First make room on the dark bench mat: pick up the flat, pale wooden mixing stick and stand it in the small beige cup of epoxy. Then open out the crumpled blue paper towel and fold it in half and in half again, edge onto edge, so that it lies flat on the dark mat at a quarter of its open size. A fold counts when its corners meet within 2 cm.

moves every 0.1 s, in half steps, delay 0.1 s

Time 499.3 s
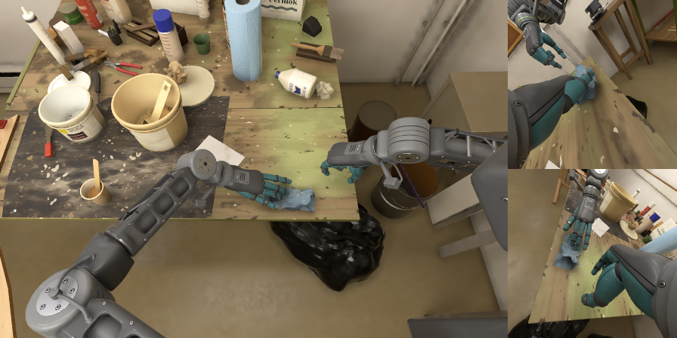C562 R550677336507600497410508543029t515516624i515577625m507543574r490540566e656635306 L494697332514599508401514507011t556396574i522375613m510365618r483355597e422629259

L476454501i503487490m498486489
L463454501i503490491m495487489
L454454500i502493492m495491492
L454456500i501496495m497496495
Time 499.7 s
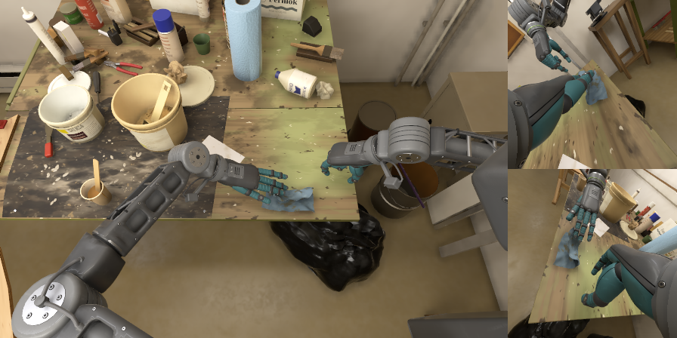C562 R550677336507600497410508543029t515516624i515577625m507543574r490540566e656635306 L490689332512599508401512508024t556396574i526361602m508353609r483355597e420626256

L460464501i500497496m499496495
L473474501i500498498
L486486501
hold
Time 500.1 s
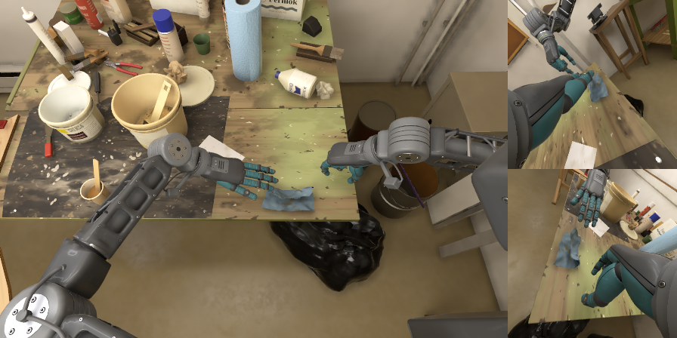C562 R550677336507600497410508543029t515516624i515577625m507543574r490540566e656635306 L482681332512599508401512508029t556396574i526357597m505347603r483355597e418623253

hold
L500502500
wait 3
L501502502
hold
